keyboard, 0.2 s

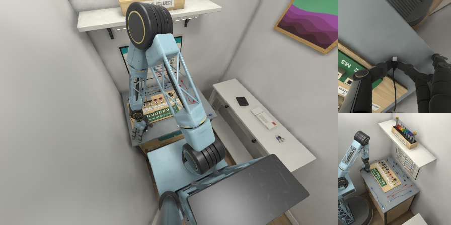R -203 874 393, 3 100 -1, -51 0 -86, 10, tips 0 -19 175, 30 103 173, 0 15 177, -30 108 170. Base. Camera 899, 0 84 54, 100 0 0

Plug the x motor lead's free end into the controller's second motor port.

> d4 s2 e6 x10 index 0 -1 1 ring 0 -6 3
